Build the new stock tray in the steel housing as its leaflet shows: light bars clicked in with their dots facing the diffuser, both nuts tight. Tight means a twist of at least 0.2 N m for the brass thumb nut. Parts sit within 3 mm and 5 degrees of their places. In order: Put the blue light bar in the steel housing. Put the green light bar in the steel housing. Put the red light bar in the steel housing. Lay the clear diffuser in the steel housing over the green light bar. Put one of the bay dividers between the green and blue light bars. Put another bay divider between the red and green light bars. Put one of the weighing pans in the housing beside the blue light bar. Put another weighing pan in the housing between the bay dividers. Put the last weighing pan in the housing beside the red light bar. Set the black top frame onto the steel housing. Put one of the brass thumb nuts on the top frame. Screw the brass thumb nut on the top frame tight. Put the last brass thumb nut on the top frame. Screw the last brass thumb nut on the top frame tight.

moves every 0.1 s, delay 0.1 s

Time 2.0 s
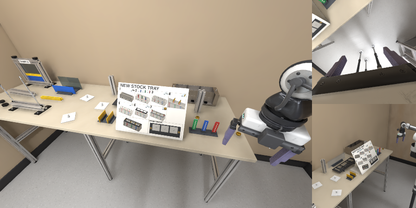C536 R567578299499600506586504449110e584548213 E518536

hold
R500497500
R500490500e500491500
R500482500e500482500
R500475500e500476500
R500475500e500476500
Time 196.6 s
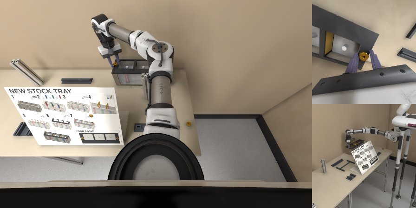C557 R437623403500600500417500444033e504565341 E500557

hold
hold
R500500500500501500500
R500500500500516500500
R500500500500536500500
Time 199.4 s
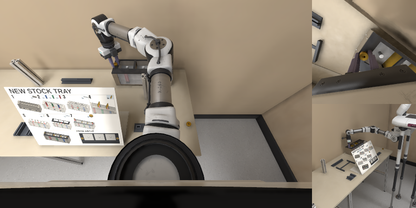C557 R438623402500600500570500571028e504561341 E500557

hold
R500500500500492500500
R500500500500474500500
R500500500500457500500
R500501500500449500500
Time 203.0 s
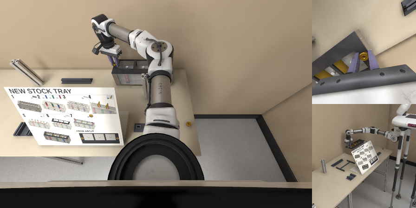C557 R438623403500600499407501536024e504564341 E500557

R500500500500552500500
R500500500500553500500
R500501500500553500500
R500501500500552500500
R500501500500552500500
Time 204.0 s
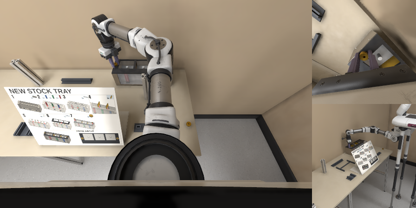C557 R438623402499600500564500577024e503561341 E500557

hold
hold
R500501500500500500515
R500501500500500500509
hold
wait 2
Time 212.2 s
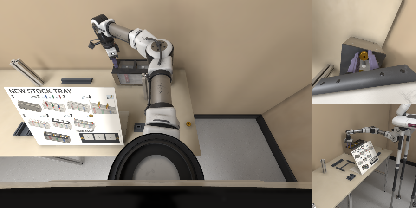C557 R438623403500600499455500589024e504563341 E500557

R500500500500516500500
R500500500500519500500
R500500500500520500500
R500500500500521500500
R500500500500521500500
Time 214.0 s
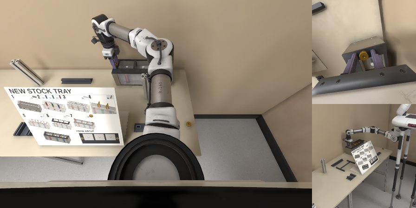C557 R438623403499600500508500600040e504562341 E500557

hold
R500485499
R502470498
R513463490500498500500
R525468481500496500500
R536475472500495500500
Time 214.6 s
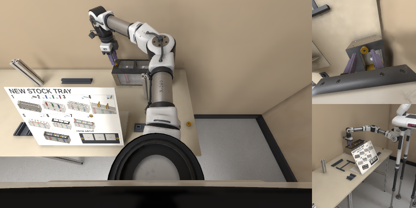C557 R439615402499600500508500600040e507557340 E500557

R541480467500494500504
R543483464499494500500
R543484464499494500500
R544485465499493499500
R544485465499493500500
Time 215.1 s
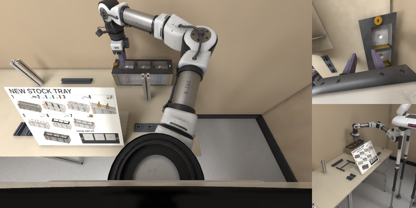C557 R458604387499600500498500600044e533549332 E500557

R544488464499493500500
R544491463499493500500
R545495463499493500500
R546499463499493500500
R545504463499493500500
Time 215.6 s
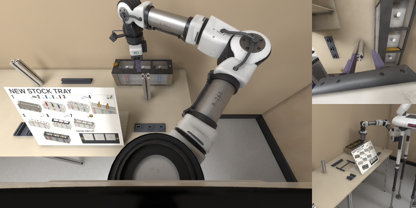C557 R482597367499600500485500599044e557546316 E500557

R544509463499493500500
R543514464499493499500
R542519465500493499504
R541524467500493500500
R540527469499493500500
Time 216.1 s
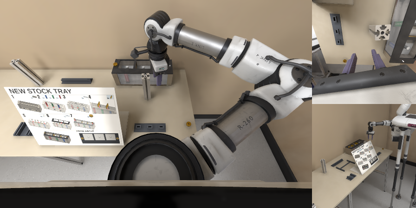C557 R504603348500600500473500596044e576550294 E500557

R539529469499494500500
R538530468499494500500
R538531468500494500500
R538531469500493500500
R538530470500493499500
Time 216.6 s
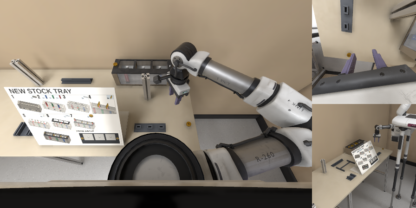C557 R522616334500600500463500593048e588562268 E500557

R538530470499494499503
R534531472499495500500
R529531475500495500500
R519528483
R511522491500498499497
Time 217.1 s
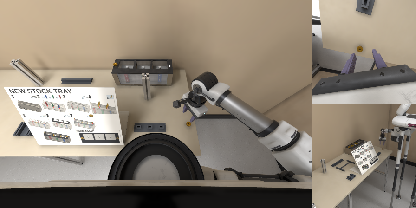C557 R541632319499600500453500588048e590571241 E500557

R504513497
hold
R500501500500500500507
hold
hold
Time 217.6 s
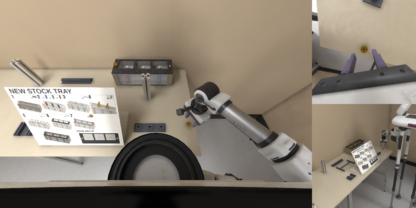C557 R545639315500600500451500587048e589574237 E500557

hold
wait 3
R501509501
R501518501e499512503
R500521501e500514500
R500519500e499511501
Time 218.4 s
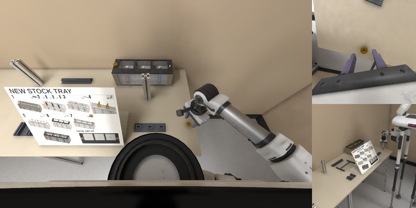C557 R545643316500600500451500587048e589576237 E500557

R500515499e499508500
R500512499
R500507500
hold
hold
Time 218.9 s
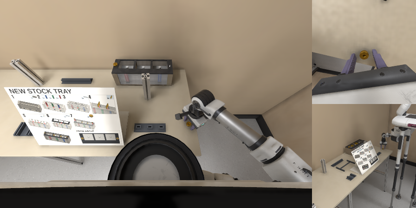C557 R545650316500600500451500587048e589580237 E500557

R500499500499500500460
R500500500499500500460
R500500500500500500460
hold
R500500500500500500461
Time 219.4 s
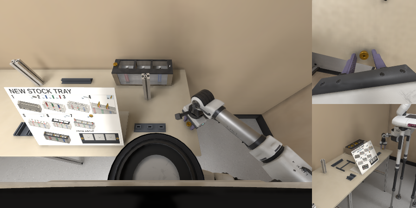C557 R545650316500600499451501587039e589580237 E500557

R500500500
R500498500
R500491500
R500483500
R500481500
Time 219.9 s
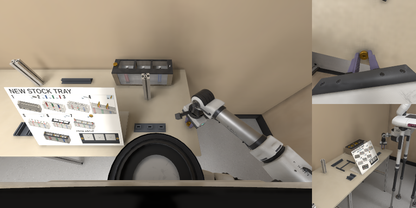C557 R545649316500600499451501587025e589579237 E500557

R500485501
R500491501
hold
hold
hold
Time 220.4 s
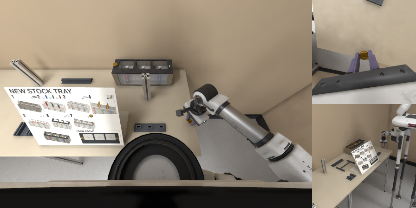C557 R545643316500600499451501587025e590576237 E500557

R496494515
R492486531
R488481544e503495552
R487479549e500495555
R486478552
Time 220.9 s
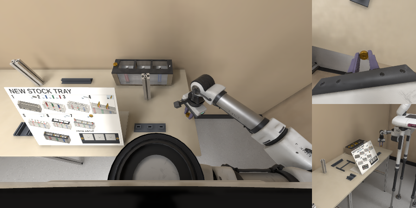C557 R542638326500600499451501587025e591574250 E500557

R486477553501501500500
R485477552
R485477551
R486477551
R487478552
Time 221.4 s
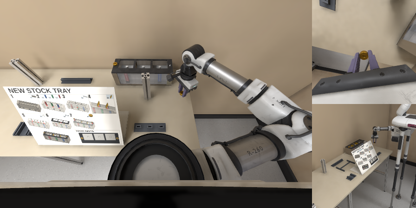C557 R536627350500600499451501587025e586568278 E500557

R487478551
R486478551
R486477552
R486477552
R487478551501501500500
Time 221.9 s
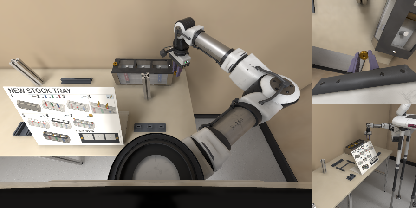C557 R528614379500600499451501587024e574562302 E500557

R487481549
R490495538
R493509526
R498514513
R500511505
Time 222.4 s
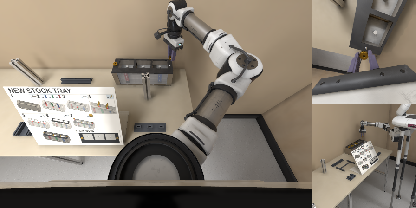C557 R522609400500600499452501588025e559560318 E500557

R501508500
R501505499
hold
R500501500
hold
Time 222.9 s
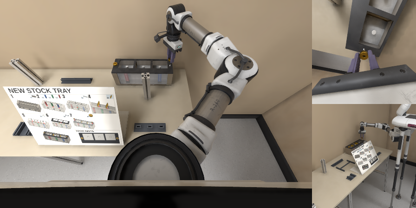C557 R522613401500600500452500588025e559561319 E500557

R500500500
R501501500
R501506500
R501512500
R501512500
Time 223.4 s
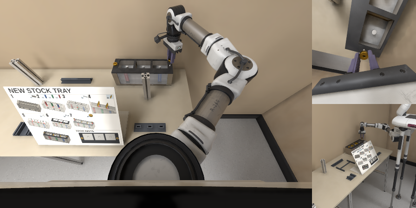C557 R522615402500600500452500588025e559562319 E500557

R501508500
R501505500
R501504500
hold
R500501500
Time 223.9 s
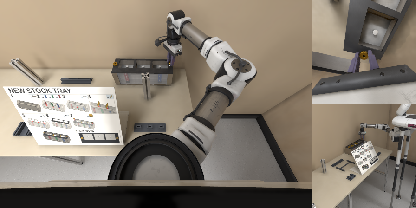C557 R523618401500600500452500588025e560564319 E500557

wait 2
R500501500
R500503500
R500504500
R500505500
R500505500
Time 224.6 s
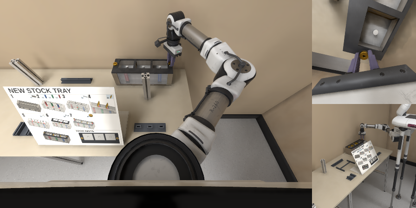C557 R523619401500600500452500588025e560565319 E500557

R500505500
R500505500
R500500500
hold
hold
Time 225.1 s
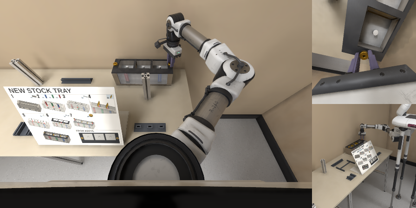C557 R523621402500600500452500588024e560565319 E500557

hold
hold
hold
R501500499500519500500
R501500499500539500500
R501500499500549500500
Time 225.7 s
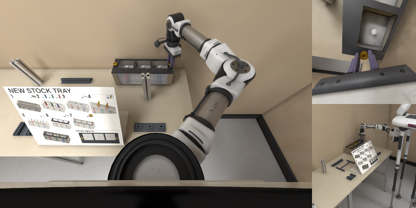C557 R523621402500600500467500595024e560565318 E500557

R501500499500550500500
R501500499500550500500
R501500499500550500500
R501500499500550500500
R501500499500547500500
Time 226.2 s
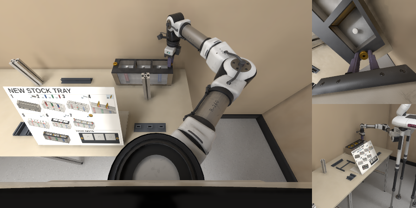C557 R523621401500600500551500586024e560564318 E500557

R501500499500531500500
hold
hold
hold
R500500500
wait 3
R500500500500500500514
R500500500500500500508
hold
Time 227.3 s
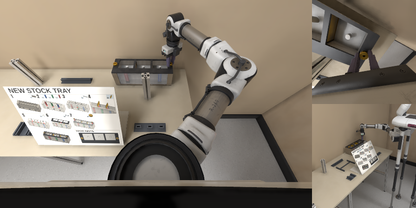C557 R523621401500600500578500562024e559563319 E500557

hold
hold
hold
R500500500500492500500
R501500500500473500500
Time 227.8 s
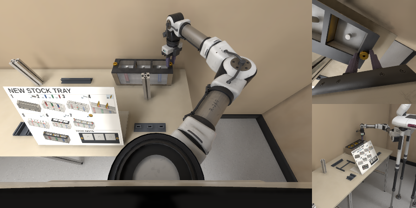C557 R523621401500600500578500563032e559563319 E500557

R501500499500455500500
R500500499500447500500
R500500500500446500500
R500501500500446500500
R500501500500446500500
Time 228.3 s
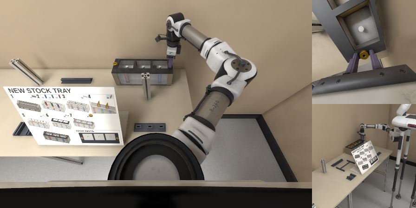C557 R523621401500600500509500600032e560564318 E500557

R500500500499446500500
R500500500499446500500
R499500500500446500500
R500500500500446500500
R500499500500446500500
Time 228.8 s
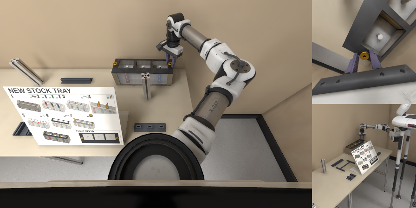C557 R522621401500600499424500565032e560565319 E500557

R500500500500446500500
R500500500500445500500
R500500500500453500500
R500500500500473500500
hold
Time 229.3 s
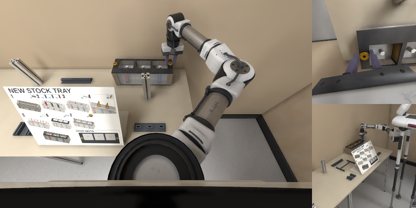C557 R522621401500600500401500487032e560565319 E500557

hold
R500500500500501500467
hold
R500500500500500500500
hold
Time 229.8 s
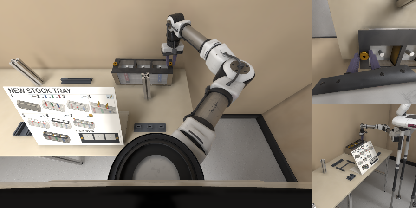C557 R522621401500600500402500480025e560566319 E500557

hold
hold
R500500500500508500500
R501500500500527500500
R501500500500545500500
R501500500500553500500
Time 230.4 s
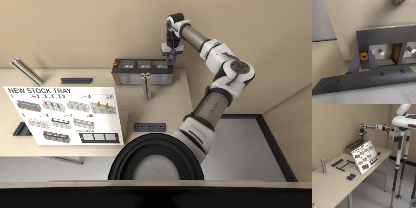C557 R522621401500600500401500487024e560565319 E500557

R501500500500555500500
R501500500500555500500e501502499
R501500500500555500500
R501500500500554500500
R502500500500554500500
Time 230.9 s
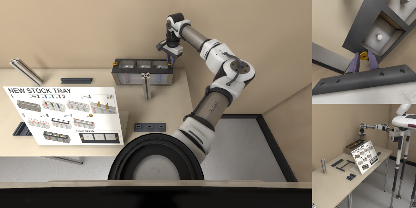C557 R522621402500600500430500572024e560565319 E500557

R502500500500555500500
R502500499500555500500
R502500499500555500500
R502500499500555500500
R502500499500555500500
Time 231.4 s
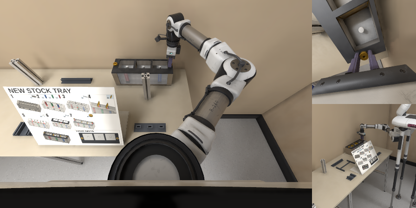C557 R523621401499600500527500596024e560564318 E500557

R502500499500546500500
R502500498499527500500
hold
hold
R500500500500500500500
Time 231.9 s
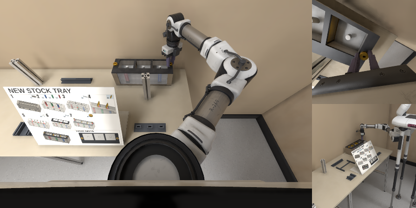C557 R523621401499600501578500562024e560563318 E500557

hold
hold
hold
R501500500500500500514
R500500500500500500508
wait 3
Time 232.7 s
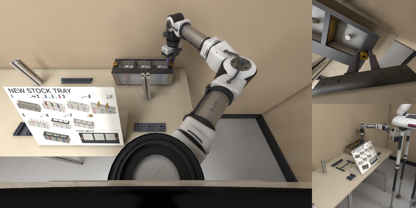C557 R523621401499600501578500562034e559563319 E500557

hold
hold
R501500499500486500500
R502500499500466500500
R502500499500451499500
R500500499500447499500
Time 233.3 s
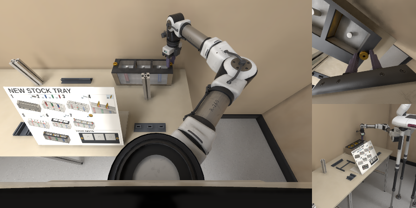C557 R523621401499600501564500577032e560563318 E500557

R499501499499446500500
R499501500499446500500
R500500501500446500500
R500500500500446500500
R500500500500446500500
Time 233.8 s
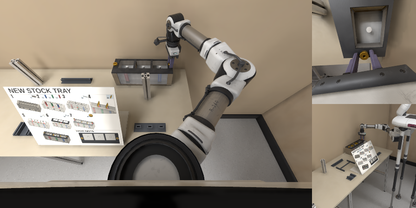C557 R523621401500600499484500599032e560564319 E500557

R500500500500445500500
R500500500500445500500
R500500500500446500500
R500500500500446500500
R500500500500446500500
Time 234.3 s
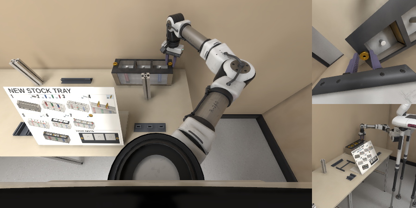C557 R522621402500600500406500535032e560565319 E500557

R500500500500459500500
R500500500500480500500
hold
R500500500500500500467
hold
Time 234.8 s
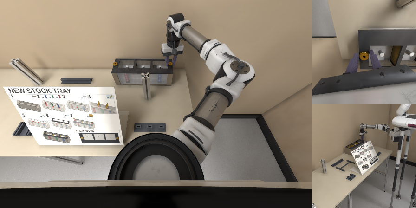C557 R522621401500600500402500480032e560566319 E500557

hold
hold
hold
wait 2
R500500500500513500500
R501500500500534500500
